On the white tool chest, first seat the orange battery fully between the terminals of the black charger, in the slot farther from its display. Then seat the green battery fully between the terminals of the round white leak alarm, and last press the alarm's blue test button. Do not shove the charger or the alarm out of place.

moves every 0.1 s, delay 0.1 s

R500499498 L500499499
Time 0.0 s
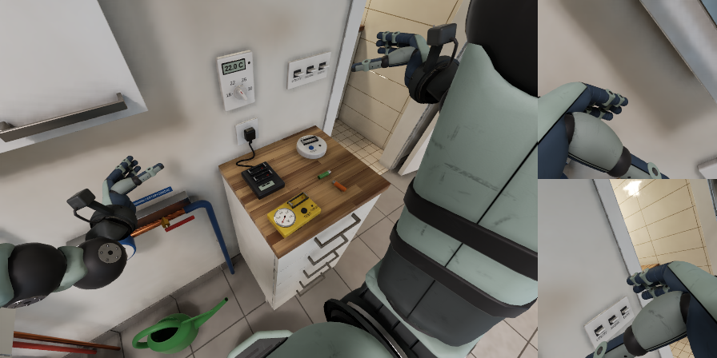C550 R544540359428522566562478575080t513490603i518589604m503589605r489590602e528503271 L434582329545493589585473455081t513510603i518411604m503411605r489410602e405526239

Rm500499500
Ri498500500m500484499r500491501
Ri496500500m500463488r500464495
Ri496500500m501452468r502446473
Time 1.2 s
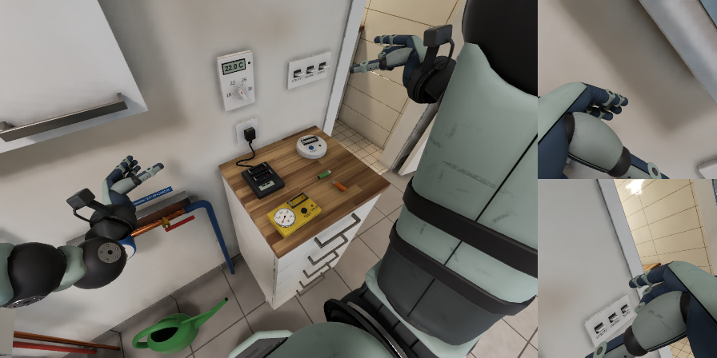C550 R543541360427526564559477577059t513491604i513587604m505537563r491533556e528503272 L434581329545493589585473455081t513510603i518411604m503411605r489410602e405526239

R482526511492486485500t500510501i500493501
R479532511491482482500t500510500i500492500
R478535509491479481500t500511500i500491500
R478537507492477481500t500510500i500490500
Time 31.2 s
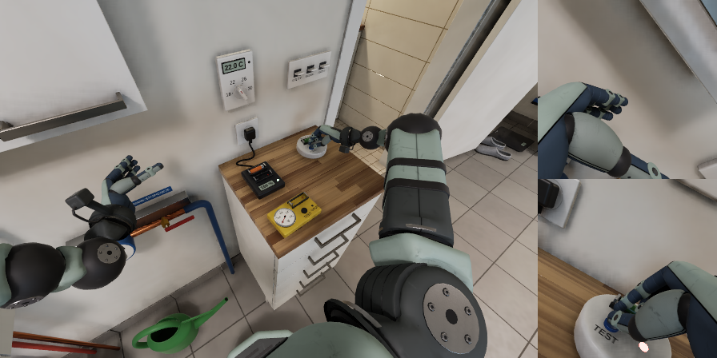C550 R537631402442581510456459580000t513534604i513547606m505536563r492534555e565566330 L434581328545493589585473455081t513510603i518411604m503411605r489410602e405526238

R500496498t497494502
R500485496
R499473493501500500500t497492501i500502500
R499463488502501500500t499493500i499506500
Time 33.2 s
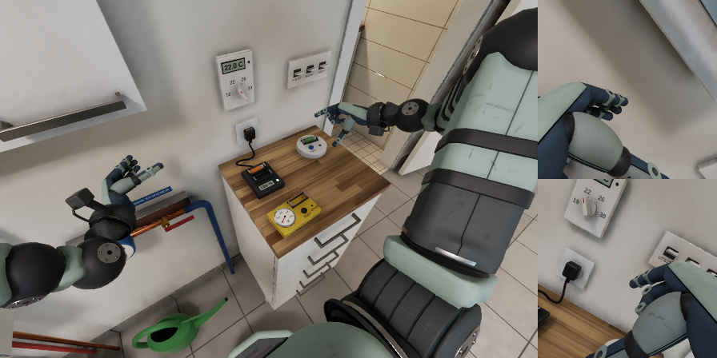C550 R537594374443581510456459580059t512490603i512588604m505536563r492534555e564524309 L434581328545493589585473455081t513510603i518411604m503411605r489410602e405526238

hold
hold
hold
hold
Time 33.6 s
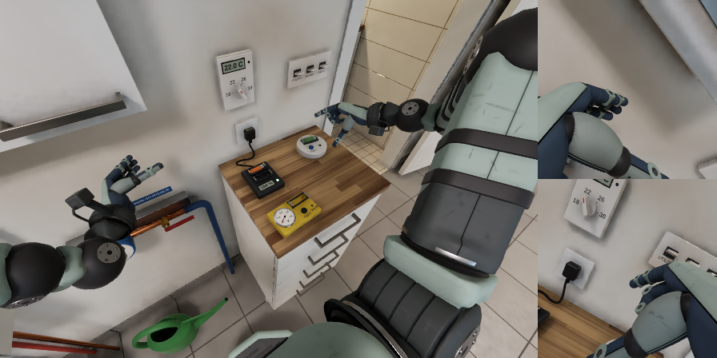C550 R537594374443581510456459580060t512489603i512589604m505536563r492534555e564524309 L434581328545493589585473455081t513510603i518411604m503411605r489410602e405526238

hold
hold
hold
hold
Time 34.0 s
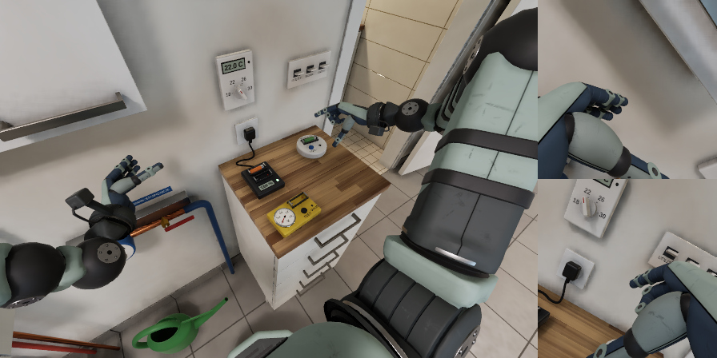C550 R537594374443581510456459580060t512489603i512589604m505536563r492534555e564524309 L434581328545493589585473455081t513510603i518411604m503411605r489410602e405526238

done
